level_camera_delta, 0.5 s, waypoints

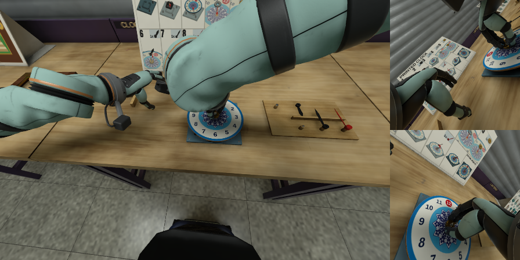R 44 279 233, 0 100 0, 58 0 81, 16, tips 13 25 104, 21 51 105, 5 55 105. L -117 261 287, 22 91 34, -49 41 -77, 60, tips 13 -3 104, 18 -75 105, 4 -75 105. Base. Camera 322, -3 84 54, 100 4 0

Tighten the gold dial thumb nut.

R501500498500535500485t499505499i499496499m500496499 L501500500500500500501t500500500i501500500m500501500 B500500500
